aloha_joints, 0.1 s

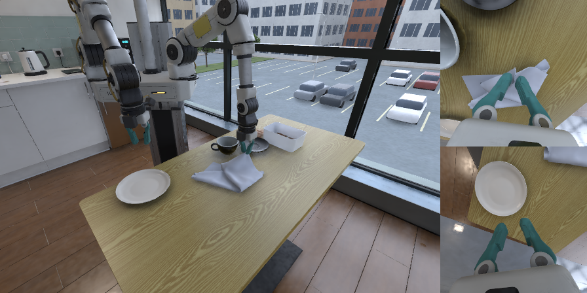R joints -34 42 3 95 -2 43 40, 417 88 980, -2 0 -100, 4 100 0, 22. L joints 57 54 2 117 -16 8 -86, 247 445 836, 1 2 -100, 71 70 2, 6. Torso joints 754. Camera 994 358 1288, -86 -3 -50, -2 100 -2
[1.003, 0.947, 0.043, 2.045, -0.274, 0.135, -1.497, 0.09, -0.592, 0.742, 0.057, 1.654, -0.039, 0.759, 0.698, 0.30, 0.754]

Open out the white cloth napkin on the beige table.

[0.996, 0.879, 0.059, 2.030, -0.248, 0.183, -1.464, 0.07, -0.726, 0.801, 0.060, 1.609, 0.003, 0.761, 0.897, 0.30, 0.754]
